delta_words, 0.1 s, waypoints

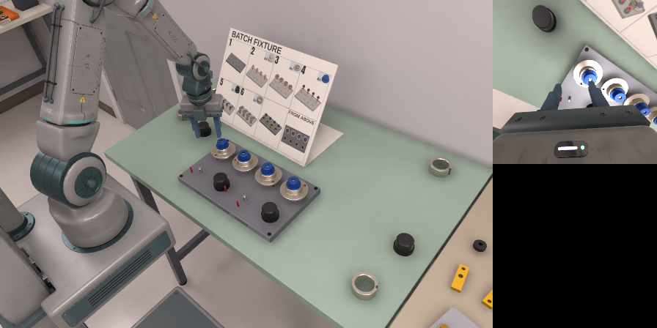R -204 745 941, -1 100 -1, 99 1 -11, 52. Base. Camera 850, -8 68 73, 99 12 0

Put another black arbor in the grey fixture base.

R left 28 down 2 away 92 tipnear 5 cw 36 tipleft 2 open 1 B500500500
